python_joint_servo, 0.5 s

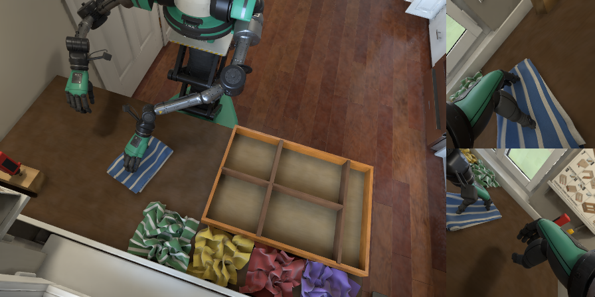R joints 30 55 -13 118 50 -66 18, 550 -264 884, 16 5 -99, 95 25 17, 34, tips 15 22 124, 21 71 125, 4 71 125, -12 72 122, -28 74 109. L joints 81 10 -88 65 43 -54 53, 639 -55 746, 1 0 -100, -96 27 -1, 96, tips 16 12 123, 21 -106 124, 4 -109 125, -12 -107 122, -27 -101 104. Torso joints 191. Base. Camera 1028 360 1764, -47 -8 -88, -30 95 7
right.servo_j([0.515, 0.966, -0.231, 2.052, 0.873, -1.159, 0.308])
right.gripper.move(0.034)
right.move_thumb(0.015, 0.022, 0.124)
right.move_index(0.021, 0.071, 0.125)
right.move_middle(0.004, 0.071, 0.125)
right.move_ring(-0.012, 0.072, 0.122)
right.move_little(-0.028, 0.074, 0.109)
left.servo_j([1.408, 0.167, -1.535, 1.136, 0.742, -0.950, 0.924])
left.gripper.move(0.096)
left.move_thumb(0.016, 0.012, 0.123)
left.move_index(0.021, -0.106, 0.124)
left.move_middle(0.004, -0.109, 0.125)
left.move_ring(-0.012, -0.107, 0.122)
left.move_little(-0.027, -0.101, 0.104)
torso.move(0.191)
base.move(0.000, 0.000, 0.000)

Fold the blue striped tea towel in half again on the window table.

right.servo_j([0.517, 0.966, -0.232, 2.051, 0.873, -1.160, 0.308])
right.move_little(-0.027, 0.073, 0.109)
left.servo_j([1.389, 0.334, -1.546, 1.365, 0.858, -0.861, 0.665])
left.move_thumb(0.015, 0.012, 0.123)
left.move_index(0.021, -0.105, 0.125)
left.move_middle(0.005, -0.103, 0.126)
left.move_ring(-0.012, -0.106, 0.122)
left.move_little(-0.028, -0.104, 0.102)
